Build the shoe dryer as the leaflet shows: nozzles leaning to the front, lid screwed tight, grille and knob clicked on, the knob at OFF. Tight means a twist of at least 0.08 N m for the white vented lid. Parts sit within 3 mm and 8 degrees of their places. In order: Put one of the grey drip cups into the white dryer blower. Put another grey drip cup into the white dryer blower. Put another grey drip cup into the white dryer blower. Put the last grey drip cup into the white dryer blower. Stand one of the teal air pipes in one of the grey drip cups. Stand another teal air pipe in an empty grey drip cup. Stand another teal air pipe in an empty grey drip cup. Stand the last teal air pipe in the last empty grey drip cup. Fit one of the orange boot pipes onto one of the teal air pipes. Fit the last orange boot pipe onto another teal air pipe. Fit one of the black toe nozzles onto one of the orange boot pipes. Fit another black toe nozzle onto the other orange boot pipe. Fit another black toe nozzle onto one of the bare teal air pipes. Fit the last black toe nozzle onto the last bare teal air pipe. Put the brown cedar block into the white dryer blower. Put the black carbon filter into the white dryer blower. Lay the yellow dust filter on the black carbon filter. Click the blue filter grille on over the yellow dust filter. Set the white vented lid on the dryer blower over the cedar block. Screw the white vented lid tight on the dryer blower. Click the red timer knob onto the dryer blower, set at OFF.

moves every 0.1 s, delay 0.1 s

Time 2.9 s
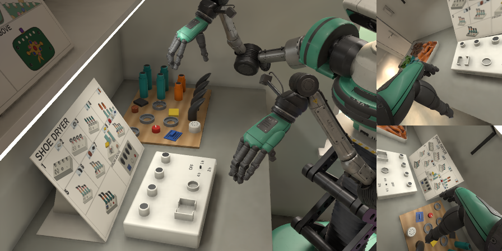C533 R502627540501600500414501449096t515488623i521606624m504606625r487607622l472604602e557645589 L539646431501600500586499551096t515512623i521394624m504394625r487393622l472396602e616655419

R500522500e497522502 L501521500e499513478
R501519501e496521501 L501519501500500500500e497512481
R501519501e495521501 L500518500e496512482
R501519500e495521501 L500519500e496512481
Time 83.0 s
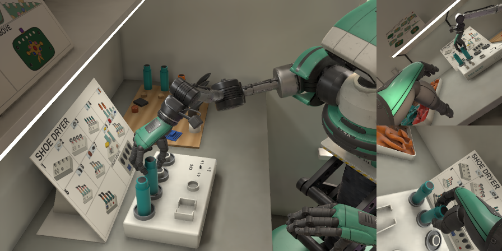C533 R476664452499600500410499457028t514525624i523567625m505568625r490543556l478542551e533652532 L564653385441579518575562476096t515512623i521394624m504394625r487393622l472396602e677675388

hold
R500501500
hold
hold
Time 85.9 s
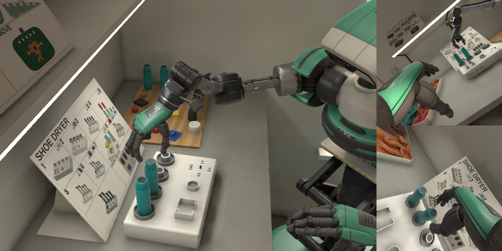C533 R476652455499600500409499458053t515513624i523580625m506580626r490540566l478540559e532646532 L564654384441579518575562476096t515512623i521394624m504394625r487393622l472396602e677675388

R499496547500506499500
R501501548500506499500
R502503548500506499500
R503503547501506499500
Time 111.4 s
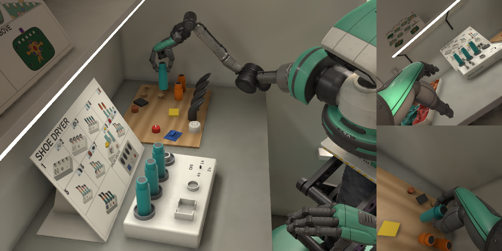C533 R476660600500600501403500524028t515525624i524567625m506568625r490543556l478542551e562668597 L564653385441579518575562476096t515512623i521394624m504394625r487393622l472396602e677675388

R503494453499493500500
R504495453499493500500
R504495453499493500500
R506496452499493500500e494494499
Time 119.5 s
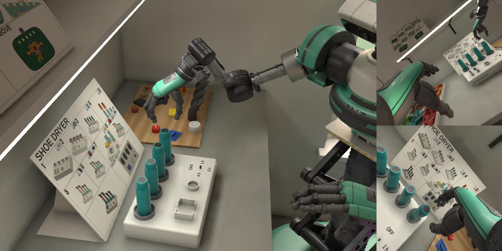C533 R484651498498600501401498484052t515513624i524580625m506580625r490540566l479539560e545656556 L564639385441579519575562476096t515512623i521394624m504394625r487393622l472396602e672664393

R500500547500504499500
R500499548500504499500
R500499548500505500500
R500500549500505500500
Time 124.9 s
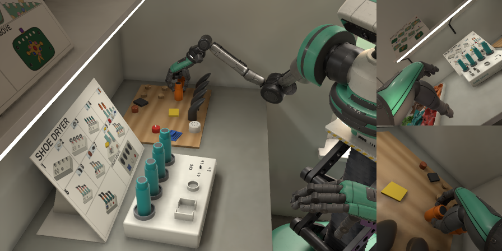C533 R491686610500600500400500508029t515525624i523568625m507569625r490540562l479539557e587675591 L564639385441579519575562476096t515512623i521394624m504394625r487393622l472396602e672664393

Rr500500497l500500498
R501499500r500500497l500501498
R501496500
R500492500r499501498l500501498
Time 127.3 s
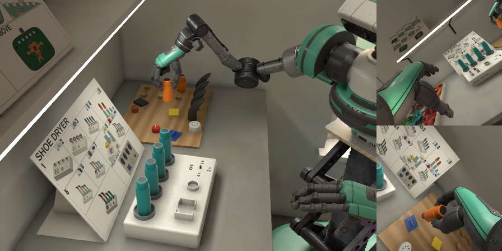C533 R483648540501600501402501481028t515525624i524568625m506568625r490542556l478542551e557656585 L564639385441579518575562476096t515512623i521394624m504394625r487393622l472396602e672664393

R496486453499495501500
R497487454499495500500
R497490454499494500500
R497493453499494501500
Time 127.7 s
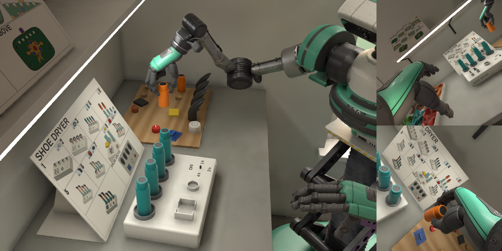C533 R481642521501600500403501474028t515525624i524568625m506568625r490542556l478542551e548652573 L564639385441579518575562476096t515512623i521394624m504394625r487393622l472396602e672664393

R496495452499494501500
R495495452499495500500
R495497452499495500500
R496499453499494501500
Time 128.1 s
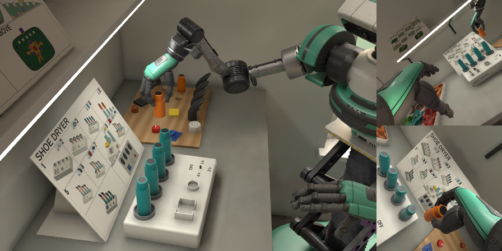C533 R479640500501600500406501466028t515525624i524568625m506568625r490542556l478542551e542648559 L564639385441579518575562476096t515512623i521394624m504394625r487393622l472396602e672664393

R497499453500494501500
R497498453499495500500
R496497453499495500500
R496497453499494501500
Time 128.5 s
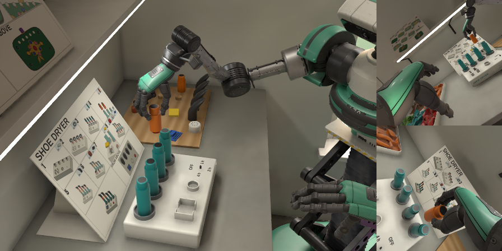C533 R477640480501600499409501459028t515525624i524568625m506568625r490542556l478542551e540644545 L564639385441579518575562476096t515512623i521394624m504394625r487393622l472396602e672664393

R496497452499494501500
R496498452499495501500
R496498451499495500500
R496499451499494500500
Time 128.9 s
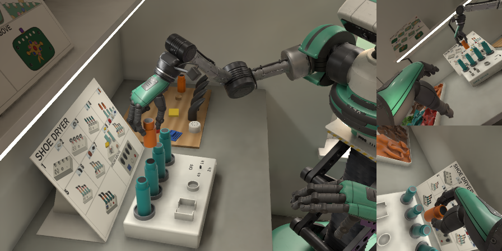C533 R475639460501600499413500451028t515525624i524568625m506568625r490542556l478542551e540637530 L564639385441579518575562476096t515512623i521394624m504394625r487393622l472396602e672664393

R496499454499494501500
R496500459499495501500
R496501464499496501500
R496503470499497501500
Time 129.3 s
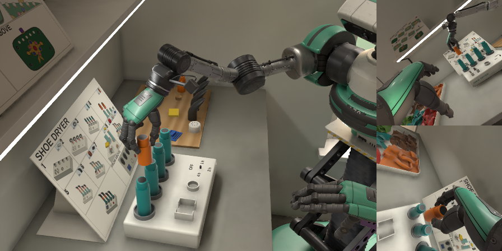C533 R473639441502600499417501444028t515525624i524568625m506568625r490542556l478542551e544625515 L564639385441579518575562476096t515512623i521394624m504394625r487393622l472396602e672664393

R498508480
R499513491499499500500
R498513498
R499508500
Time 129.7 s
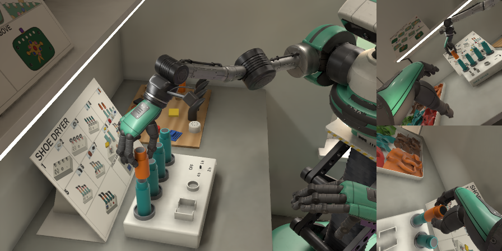C533 R472642434501600499418500442028t515525624i524568625m506568625r490542556l478542551e548617507 L564639385441579519575562476096t515512623i521394624m504394625r487393622l472396602e672664393

R500503500
hold
R500500500
hold
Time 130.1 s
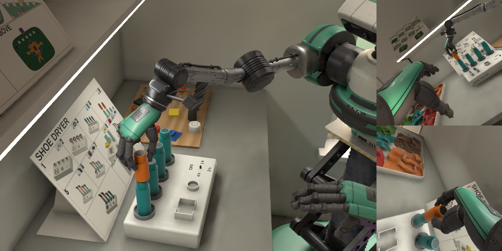C533 R472644434501600498419500442028t515525624i524568625m506568625r490542556l478542551e548619507 L564639385441579519575562476096t515512623i521394624m504394625r487393622l472396602e672664393

hold
R500499500500500501500
R500501501500500502500
R500504502501500502500
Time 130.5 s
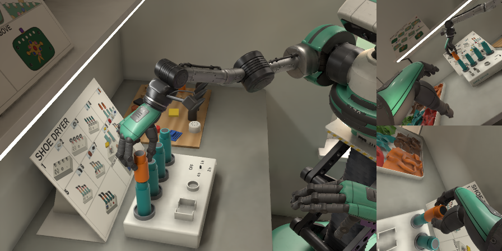C533 R472644434500600498418499442028t515525624i524568625m506568625r490542556l478542551e548619507 L564639385441579519575562476096t515512623i521394624m504394625r487393622l472396602e672664393

R500506502
R500505500
R501505500
R501505500
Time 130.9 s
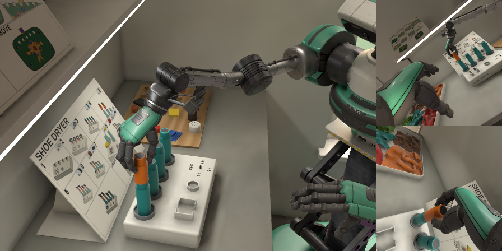C533 R472646434499600499418499442028t515525624i524568625m506568625r490542556l478542551e547622508 L564639385441579519575562476096t515512623i521394624m504394625r487393622l472396602e672664393

R500505501
R500504500
R500504500
R501504500
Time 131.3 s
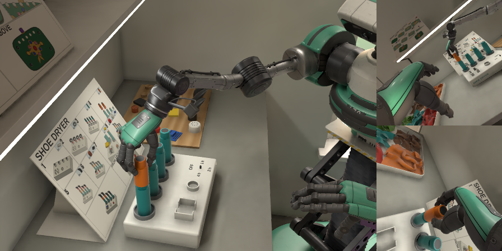C533 R472648434499600499419499442028t515525624i524568625m506568625r490542556l478542551e547624508 L564639385441579519575562476096t515512623i521394624m504394625r487393622l472396602e672664393

R500505500
R500505500
R500504500
R500503500
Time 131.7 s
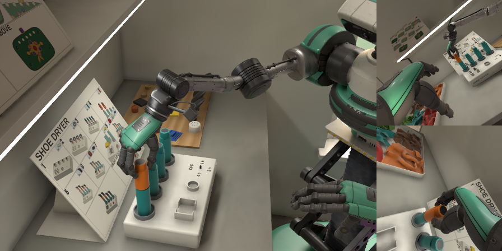C533 R472651434499600499419499442028t515525624i524568625m506568625r490542556l478542551e547625509 L564639385441579519575562476096t515512623i521394624m504394625r487393622l472396602e672664393

R500502501
R500502501
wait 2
Rt500513497i499493498m500493497
Rt499500500i500499500m500499500
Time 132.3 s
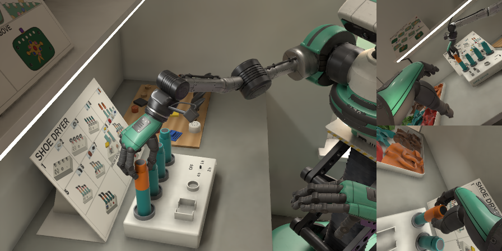C533 R472651434499600499419498442028t515525624i524568625m506568625r490542556l478542551e547626509 L564639385441579519575562476096t515512623i521394624m504394625r487393622l472396602e672664393

Rt500499500i500501500m500501500
Rt500499500i500502500m500502500
Rt500499500i500503500m500502500
Rt500498500i500503500m500503500
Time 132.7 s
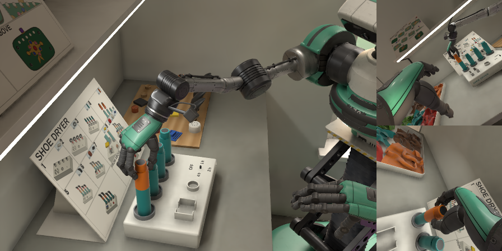C533 R472651434499600499419499442032t515522624i524569625m506570625r490542556l478542551e547626509 L564639385441579519575562476096t515512623i521394624m504394625r487393622l472396602e672664393

Rt500492500i500508500m500509500r500500503l500499503
Rt500491500i500509500m500510500r500499504
Rm500507500r500498507l501498506
Rt500497500l500499504
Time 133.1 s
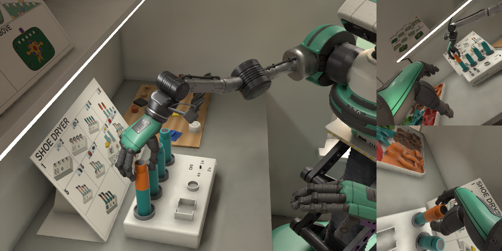C533 R472652435499600499419499442046t515516624i524577625m506578626r490542558l478541553e547626509 L564639385441579519575562476096t515512623i521394624m504394625r487393622l472396602e672664393

Rr500500504l500500503
Rr500500502l500500502
Rr500500503l501499503
hold
hold
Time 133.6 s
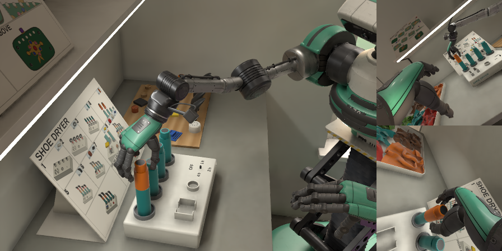C533 R472652435499600499419499442052t515513624i524580625m506580626r490540565l479539559e547626509 L564639385441579519575562476096t515512623i521394624m504394625r487393622l472396602e672664393

R501493500
R500484500
R500470500
R500462503
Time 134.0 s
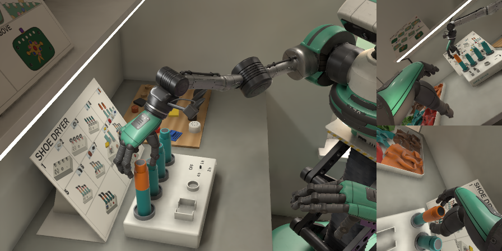C533 R471647435499600499418499442052t515513624i524580625m506580626r490540566l479539560e547624508 L564639385441579519575562476096t515512623i521394624m504394625r487393622l472396602e672664393

R502469515500502500500
R504483530500505500500
R504495543500507500500
R505501549500507500500e484534540
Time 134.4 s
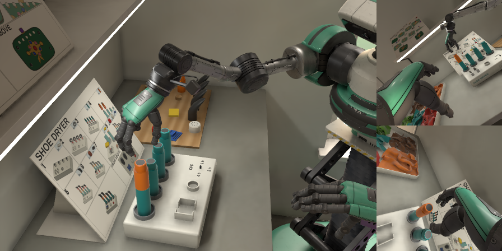C533 R473636442498600499416498446052t515513624i524580625m506580626r490540566l479539560e545622512 L564639385441579519575562476096t515512623i521394624m504394625r487393622l472396602e672664393

R505504550501508499500e488529540
R506504550501508499500
R506505550501508498500
R505502550501507499500
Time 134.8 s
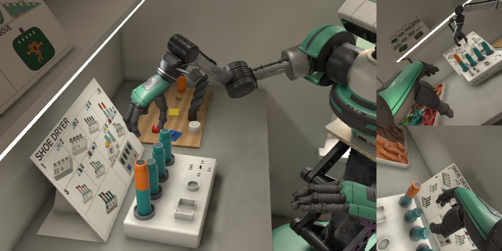C533 R475638463498600499410498456052t515513624i524580625m506580626r490540566l479539560e540636529 L564639385441579519575562476096t515512623i521394624m504394625r487393622l472396602e672664393

R506502549501507499500
R506502548500507499500
R506503548500508499500
R505505549501508499500
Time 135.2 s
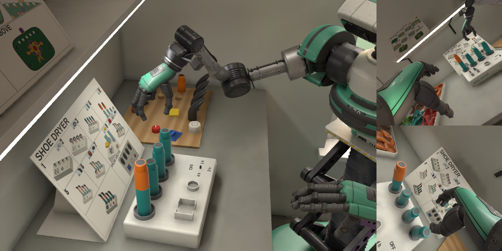C533 R478638483499600499406498465052t515513624i524580625m506580626r490540566l479539560e540644543 L564639385441579519575562476096t515512623i521394624m504394625r487393622l472396602e672664393

R505506550501508499500
R505506551501507499500
R505507551501507499500
R505508550500508499500
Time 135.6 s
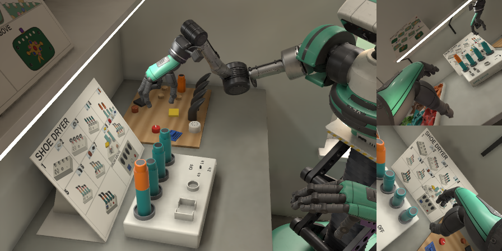C533 R480641504499600500403499476052t515513624i524580625m506580626r490540566l479539560e542649558 L564639385441579519575562476096t515512623i521394624m504394625r487393622l472396602e672664393

R505507548500508499500
R506506546501507499500
R506506546501507499500
R505507546501507499500e518499537
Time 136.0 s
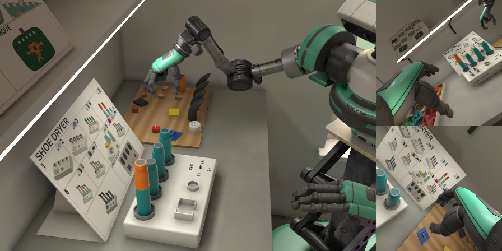C533 R482644524500600500401500487052t515513624i524580625m506580626r490540566l479539560e548653572 L564639385441579519575562476096t515512623i521394624m504394625r487393622l472396602e672664393

R504507547500507500500e520493542
R504506547500508500500e521495537
R504507547500508500500e521502527
R504506547501507499500e521507519
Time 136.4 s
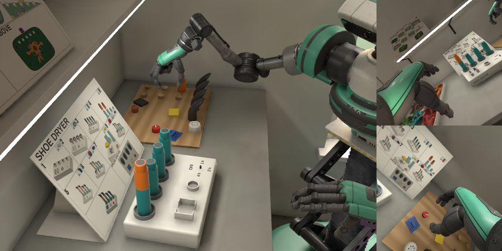C533 R485647544500600499400500498052t515513624i524580625m506580626r490540566l479539560e557652588 L564639385441579519575562476096t515512623i521394624m504394625r487393622l472396602e672664393

R504507548501507499500
R504507548501507500500
R504507548501507500500
R505507548500508499500
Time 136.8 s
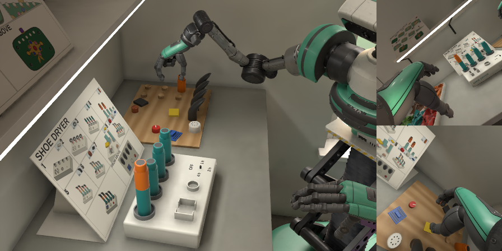C533 R486650564499600500400499508052t515513624i524580625m506580626r490540566l479539560e566656594 L564639385441579519575562476096t515512623i521394624m504394625r487393622l472396602e673664393

R505508548500508499500
R505508547501507500500
R505508547501507500500
R505508547501508499500
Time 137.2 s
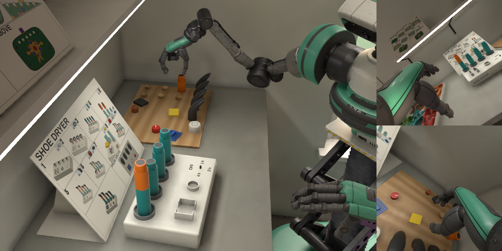C533 R489653584499600499402499518052t515513624i524580625m506580626r490540566l479539560e572661596 L564639385441579519575562476096t515512623i521394624m504394625r487393622l472396602e673664393

R504509547501508499500
R504509547501507500500
R504510547500507500500
R504510547500507500500
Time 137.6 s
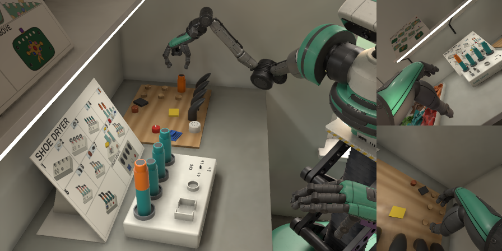C533 R491656604500600500404500529052t515513624i524580625m506580626r490540566l479539560e577663597 L564639385441579519575562476096t515512623i521394624m504394625r487393622l472396602e673664393

R505510547501508500500
R505511546501508500500
R505517539501506500500
R504525528501504500500
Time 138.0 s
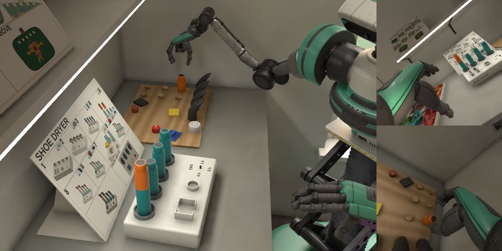C533 R493661623500600499408500539052t515513624i524580625m506580626r490540566l479539560e580664598 L564639385441579519575562476096t515512623i521394624m504394625r487393622l472396602e673664393

R502528515
R500525505
R499518500
R499512500
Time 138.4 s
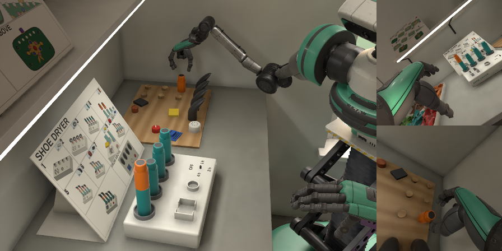C533 R494672629500600500409500541052t515513624i524580625m506580626r490540566l479539560e583668597 L564639385441579519575562476096t515512623i521394624m504394625r487393622l472396602e673664393

hold
hold
hold
R501503500
R501507500
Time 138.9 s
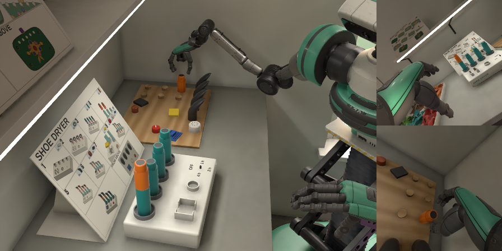C533 R494674629500600500409500541052t515513624i524580625m506580626r490540566l479539560e584669596 L564639385441579519575562476096t515512623i521394624m504394625r487393622l472396602e673664393

R501511500
R501514499
R500515500
R500515500
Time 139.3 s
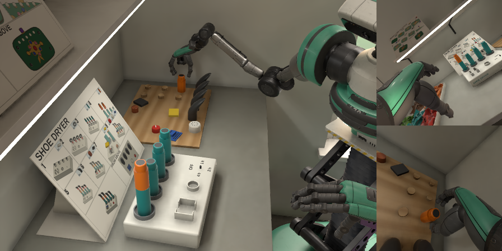C533 R494678629500600500409500541052t515513624i524580625m506580626r490540566l479539560e585671595 L564639385441579519575562476096t515512623i521394624m504394625r487393622l472396602e673664393

R500514500
R500512500
R500508500
R500505500
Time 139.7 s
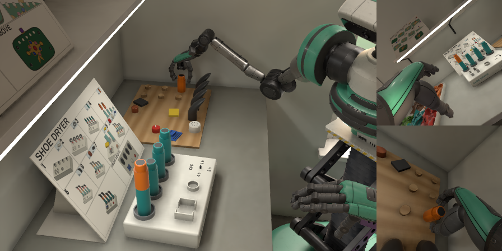C533 R494684629500600500409500541052t515513624i524580625m506580626r490540566l479539560e587673594 L564639385441579519575562476096t515512623i521394624m504394625r487393622l472396602e673664393

R500502500
hold
Rt500503500i500497500m500497500
Rt500509500i500491500m500491500
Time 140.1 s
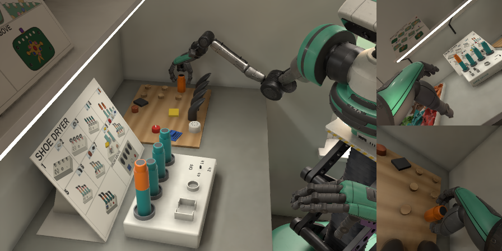C533 R494686629500600500409500541052t515513624i524580625m506580626r490540566l479539560e587673593 L564639385441579519575562476096t515512623i521394624m504394625r487393622l472396602e673664393

Rt500512500i500488500m500488500
Rt500511500i500488500m500487500
Rt500509500i500494500m500494500
Rt501500500i499499500m500499499
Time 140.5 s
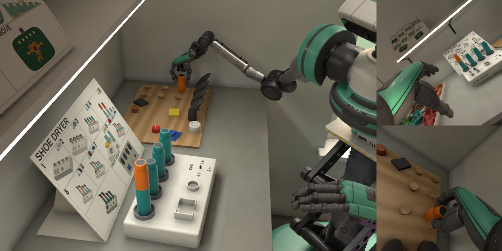C533 R494685629500600500409500541031t515522625i524568626m506569626r490540566l479539560e587673593 L564639385441579519575562476096t515512623i521394624m504394625r487393622l472396602e673664393

Rt501510497i499496498m500496497r500500498l500500499
Rt502519494i498491497m500490496r500500497l500500497
Rt502526492i498488497m500488496l501500497
Rt502524493r500500497
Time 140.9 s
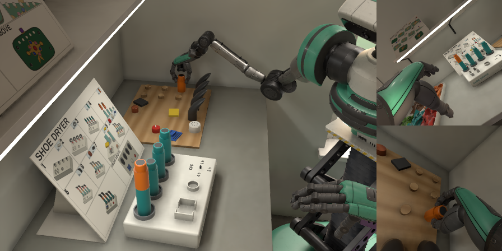C533 R494686629500600500409500541029t515524624i524568625m506568625r490540564l479539558e587673593 L564639385441579519575562476096t515512623i521394624m504394625r487393622l472396602e673664393

Rt502524493i499487497m500487496r500500497l501501497
hold
Rm499487495r500500497l500500498
R500499500t502525492r500500497l500500498
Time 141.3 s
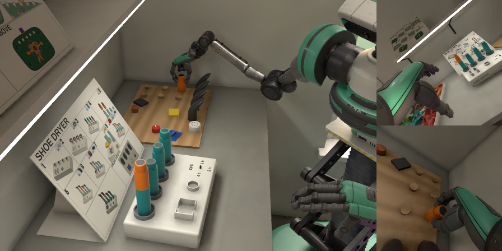C533 R494686629500600500409500541028t515524624i524567625m507568625r490540561l479540555e587673593 L564639385441579519575562476096t515512623i521394624m504394625r487393622l472396602e673664393

R500496500
R500492500r500501497l500501498
R500485500
R501479498
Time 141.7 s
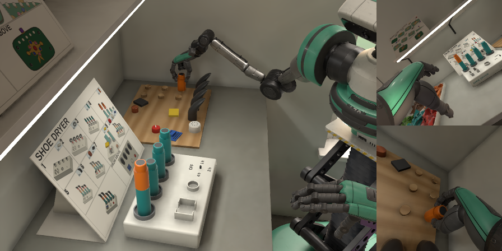C533 R494683629500600500409500541028t515524624i524567625m506568625r490541558l479540552e587673594 L564639385441579519575562476096t515512623i521394624m504394625r487393622l472396602e673664393

R500473492499499500500r499501499l500501499
R499470483499498500500
R498475470500495500500e495495504
R497482461500493500500r500502499
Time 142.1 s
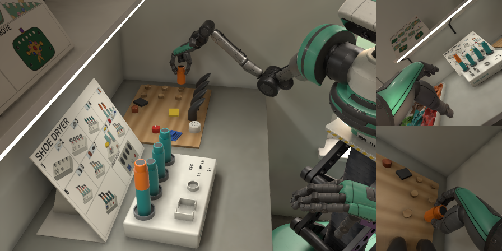C533 R494672624500600500408500540028t515524624i524567625m506568625r490542557l478541551e584670595 L564639385441579518575562476096t515512623i521394624m504394625r487393622l472396602e673664393

R495487456500493500500
R494486454500493500500
R494486454500493499500
R495485454499492500500
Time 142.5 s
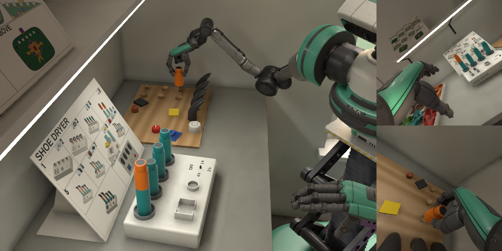C533 R491666605500600501405499530028t515524624i524567625m506568625r490543556l478541551e582669595 L564639385441579518575562476096t515512623i521394624m504394625r487393622l472396602e672664393

R495485454499492500500
R495485454499493500500
R495484455499493500500
R495485455500492500500
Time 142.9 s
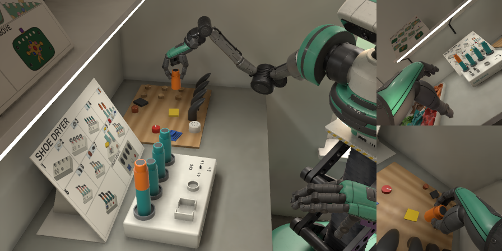C533 R489660586500600500402500519028t515524624i524567625m506568625r490543556l478541551e576667594 L564639385441579518575562476096t515512623i521394624m504394625r487393622l472396602e672664393

R495487455500492500500
R496488455499493500500
R495487455499493500500
R494487454499492500500
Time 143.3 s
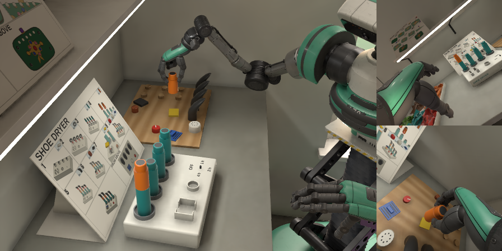C533 R487655567500600501400500509028t515524624i524567625m506568625r490543556l478541551e569663592 L564639385441579518575562476096t515512623i521394624m504394625r487393622l472396602e672664393

R494486455499492500500
R495485456499493500500
R496486455499493500500
R496487455499492501500
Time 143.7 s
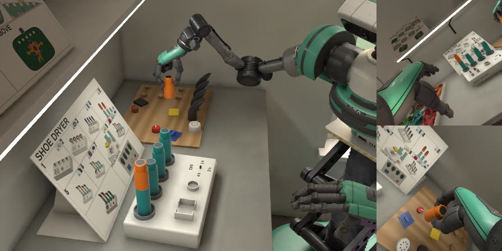C533 R484649548501600501400501498028t515524624i524567625m506568625r490543556l478541551e560656588 L564639385441579518575562476096t515512623i521394624m504394625r487393622l472396602e672664393

R495487454499492501500
R495487454499493500500
R496489454499494500500
R497491454499494501500
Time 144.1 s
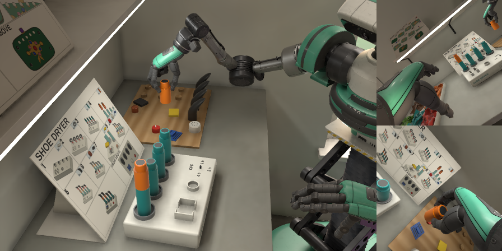C533 R482644529501600500401501487028t515524624i524567625m506568625r490543556l478541551e551652579 L564639385441579518575562476096t515512623i521394624m504394625r487393622l472396602e672664393

R497492454499494501500
R496494454499494500500
R496496454499494500500
R497497453499494501500
